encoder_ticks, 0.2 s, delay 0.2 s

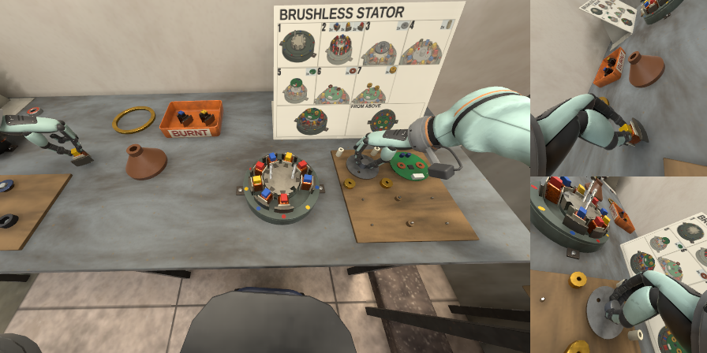R joints 63 86 -43 122 107 -62 20, 496 -221 877, 0 0 -100, 65 76 0, 12, tips 12 27 104, 20 51 105, 5 52 105. L joints 103 109 -104 83 164 -68 -51, 491 517 893, 0 -1 -100, -70 71 0, 1, tips 13 -28 104, 15 -48 106, 5 -37 55. Torso joints 138. Base. Head 3 41. Camera 215 6 1230, 54 4 -84, 6 -100 -2
2762,3028,1562,3436,3260,1342,2277,12,12,27,104,20,51,105,5,52,105,3214,3287,863,2988,3910,1278,1471,1,13,-28,104,15,-48,106,5,-37,55,138,0,0,2048,2086,2518

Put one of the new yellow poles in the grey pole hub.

2763,3028,1561,3436,3261,1342,2278,0,13,42,99,18,44,102,5,46,103,3253,3303,919,2974,3894,1180,1568,0,14,-43,100,16,-33,101,5,-37,53,138,0,0,2048,2086,2519
